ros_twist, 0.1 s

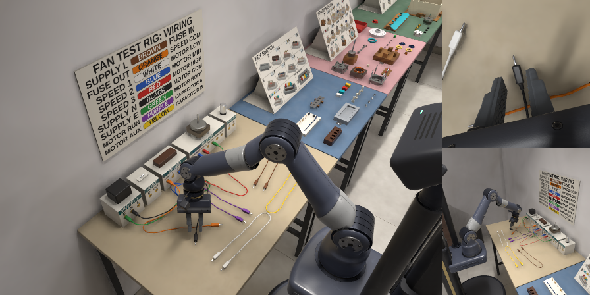R 505 211 855, -23 30 -93, 79 61 0, 26. Base. Camera -7 726 1906, 45 -58 -68, -79 -61 0

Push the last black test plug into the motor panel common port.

twist: {linear: {x: -0.002, y: -0.002, z: -0.058}, angular: {x: 0.00, y: 0.00, z: 0.00}}
gripper: {position: 0.026}
cmd_vel: {linear: {x: 0.000, y: 0.000}, angular: {z: 0.00}}
